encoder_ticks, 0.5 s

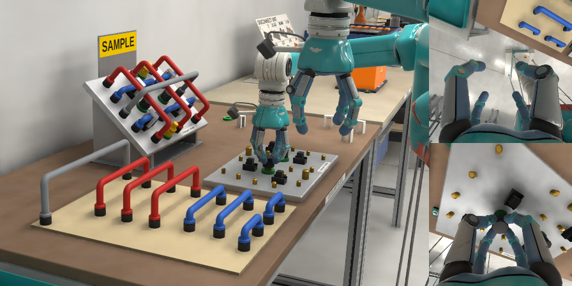R joints 66 48 -61 106 79 -94 -164, 436 -182 48, 0 0 -100, -60 -80 0, 22, tips 0 -17 122, 17 0 123, 0 18 122, -18 0 122. L joints 99 80 -73 112 -67 96 10, 398 299 255, 0 -1 -100, 71 -71 0, 70, tips 0 42 123, 41 0 123, 0 -41 123, -41 0 123. Torso joints 437. Base. Camera 543 1217 477, 1 -96 -27, -100 -2 3
2803,2594,1351,3258,2951,980,179,22,0,-17,122,17,0,123,0,18,122,-18,0,122,3171,2959,1218,3328,1288,3140,2163,70,0,42,123,41,0,123,0,-41,123,-41,0,123,437,0,0,2048

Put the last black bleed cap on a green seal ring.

2801,2592,1350,3256,2948,982,190,7,0,3,111,-14,-1,102,0,-10,104,12,-1,104,3170,2959,1218,3328,1288,3140,2162,70,0,41,124,42,0,123,0,-42,123,-42,0,123,437,0,0,2048
